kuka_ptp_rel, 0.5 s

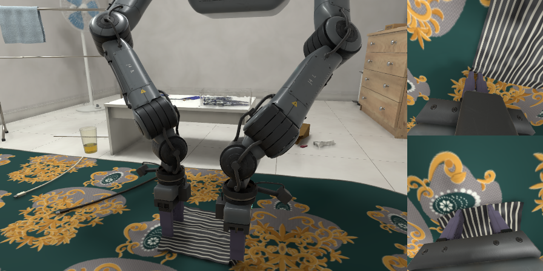R joints 50 12 -105 57 -49 -21 45, 403 -93 161, 0 0 -100, -100 4 0, 56. L joints 38 6 -62 40 -49 -42 6, 483 86 178, 4 0 -100, -100 -4 -4, 8. Torso joints 9. Base. Camera 977 156 584, -92 -26 -29, -27 96 -1

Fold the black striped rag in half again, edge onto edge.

R: PTP_REL {A1 0.05, A2 0.02, A3 0.00, A4 -0.09, A5 0.01, A6 0.07, A7 -0.08}
L: PTP_REL {A1 -6.13, A2 5.54, A3 -0.42, A4 16.96, A5 -7.13, A6 -6.48, A7 7.57}
L: GRIP(56.3)
